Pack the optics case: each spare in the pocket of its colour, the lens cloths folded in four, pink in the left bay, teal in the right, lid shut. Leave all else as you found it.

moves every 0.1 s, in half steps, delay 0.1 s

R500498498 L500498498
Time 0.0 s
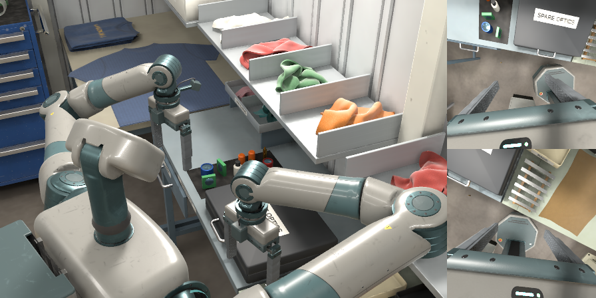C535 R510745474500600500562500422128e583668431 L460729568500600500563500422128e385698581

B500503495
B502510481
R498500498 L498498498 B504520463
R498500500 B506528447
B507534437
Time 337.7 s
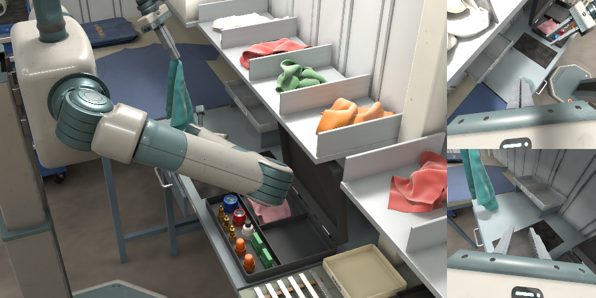C535 R490756626520557579597501474040e520700502 L456712687543588480458500409002e344656715

hold
hold
hold
hold
hold
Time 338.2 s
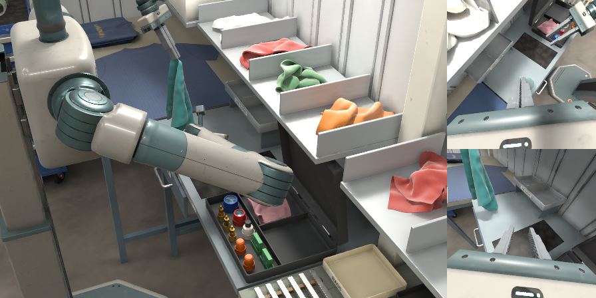C535 R490756626520557579597501474040e520700502 L456712687543588480458500409002e344656715

hold
hold
hold
hold
hold
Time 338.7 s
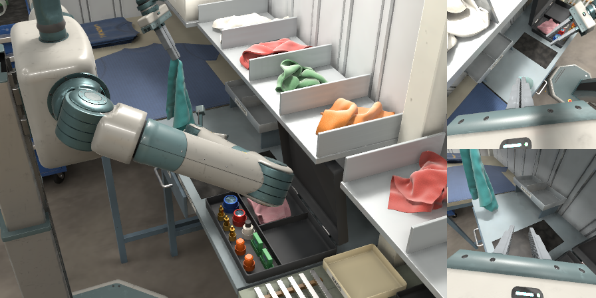C535 R490756626520557579597501474040e520700502 L456712687543588480458500409002e344656715

hold
hold
hold
hold
hold
hold
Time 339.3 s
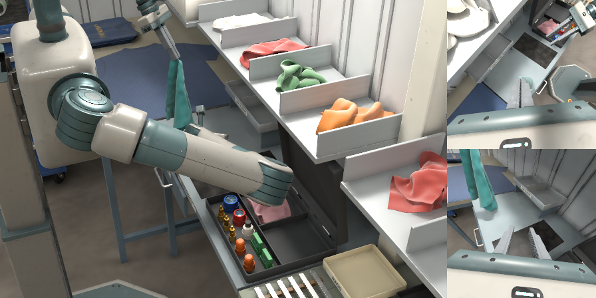C535 R490756626520557579597501474040e520700502 L456712687543588480458500409002e344656715

hold
hold
hold
hold
hold
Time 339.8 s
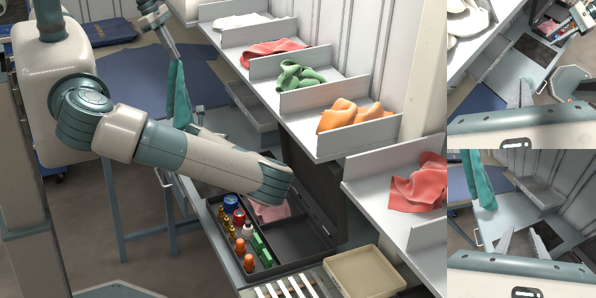C535 R490756626520557579597501474040e520700502 L456712687543588480458500409002e344656715

hold
hold
hold
hold
hold
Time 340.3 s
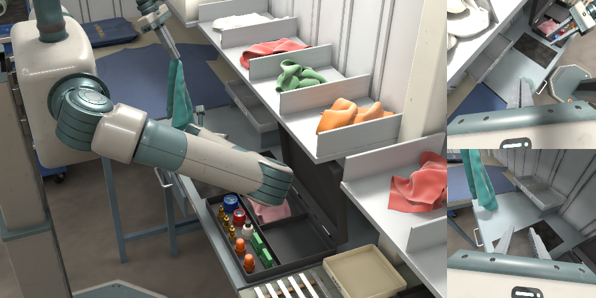C535 R490756626520557579597501474040e520700502 L456712687543588480458500409002e344656715

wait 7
L501496494500506500500
L503496492500512500500
L506494487502520500500
L509494483502524500500
L511494482502530500500
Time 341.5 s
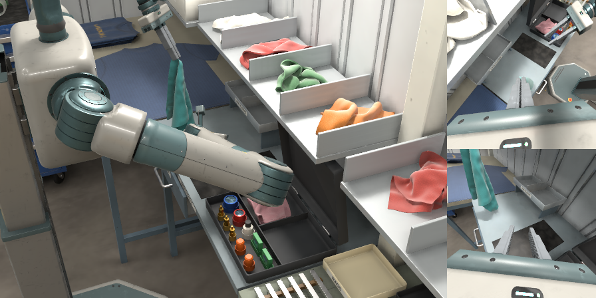C535 R490756626520557579597501474040e520700502 L457711687541588478453500412002e346656716

L511494482502532500500
L510494479500532500500
L510494479500532500500
L510494479500532500500
L512494480502532500500
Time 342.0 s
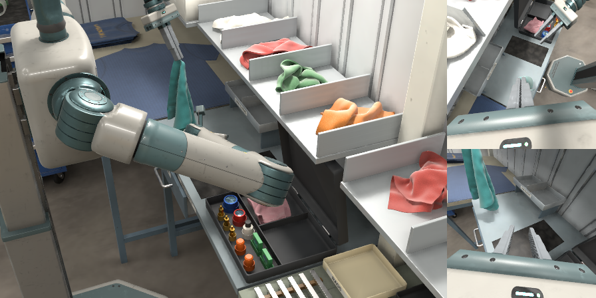C535 R490756626520557579597501474040e520700502 L459711683536588470436500423002e352655718

L512494480502532500500
L511494482502534500500
L512494480502534500500
L511492482502534500500
L512492480502532500500
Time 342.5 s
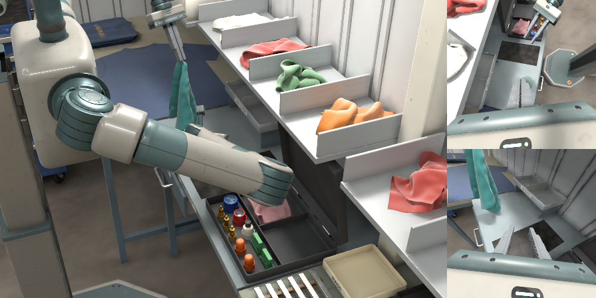C535 R490756626520557579597501474040e520700502 L462710680528589464420501439002e360655720

Re499500504 L511494482502532500500e547490509
L509494481502532502500
L509494481502532500500
L509494481502532500500
L509494481502534500500
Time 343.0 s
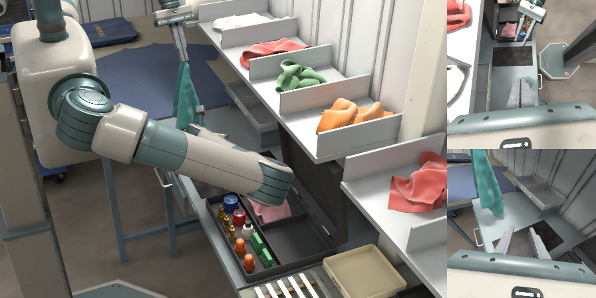C535 R490756626520557579597501474040e520700502 L464709677519589460409501458002e368653721

L509494483500534500500
L509494483500532502500
L509494485500528502500
L506496487502522500500
hold
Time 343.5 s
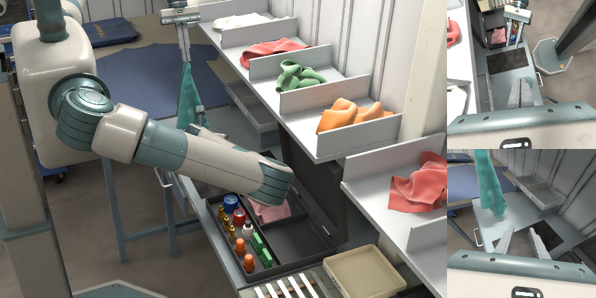C535 R490756626520557579597501474040e520700502 L466709675510590457403500478002e377653722

hold
L499496496500504500500
hold
hold
hold
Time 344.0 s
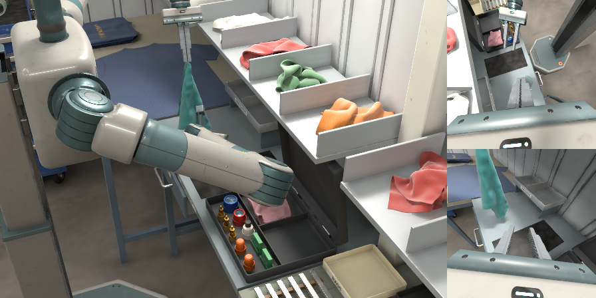C535 R490756626520557579597501474040e520700502 L466708674508590457402500482002e378653722

hold
hold
hold
hold
hold
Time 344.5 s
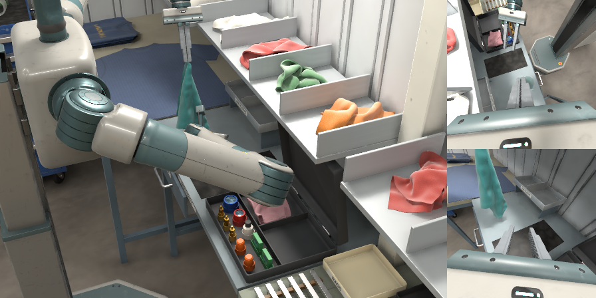C535 R490756626520557579597501474040e520700502 L466708674508590457402500482002e378653722

hold
hold
hold
hold
hold
